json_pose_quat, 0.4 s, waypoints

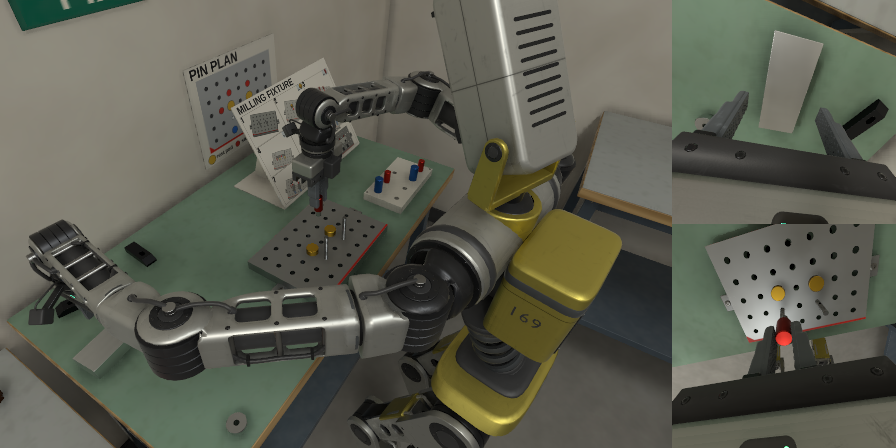R 393 47 191, 0 0 -100, 17 -99 0, 19. L 524 490 76, 0 0 -100, 96 27 0, 83. Base. Camera -83 535 740, 48 -56 -67, -74 -67 2
{"right": {"position": [0.393, 0.047, 0.191], "rotation": [0.001, 0.996, 0.084, -0.002], "gripper": 0.019}, "left": {"position": [0.524, 0.490, 0.076], "rotation": [0.002, 0.603, 0.797, 0.000], "gripper": 0.083}, "base": [0.000, 0.000, 0.000]}

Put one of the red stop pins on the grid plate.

{"right": {"position": [0.395, 0.094, 0.175], "rotation": [-0.001, 0.996, 0.084, 0.000], "gripper": 0.000}}
